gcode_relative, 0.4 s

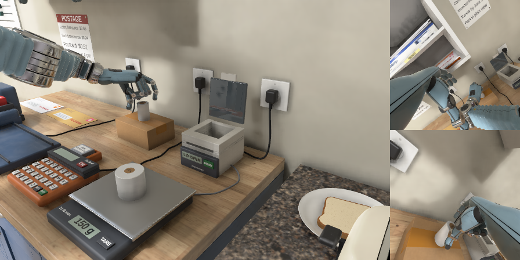R 696 21 139, 18 -10 -98, 85 -49 21, 40, tips 17 45 128, 16 134 128, 7 69 81, -9 63 68, -21 61 59. L 476 51 461, 0 0 -100, -100 0 0, 108, tips 16 -23 126, 25 -155 127, 7 -155 127, -11 -156 122, -28 -156 103. Camera 78 -718 454, 70 58 -41, 63 -78 -3

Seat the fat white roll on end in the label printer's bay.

T1 G91 G1 X-39.9 Y-37.8 Z38.8 A0.4 B0.0 C-1.8 S47.5
T1 M100 (ring) 0.2 -0.2 2.9
T1 M100 (little) 0.9 -0.6 2.9
T2 G91 G1 X-0.1 Y0.2 Z0.0
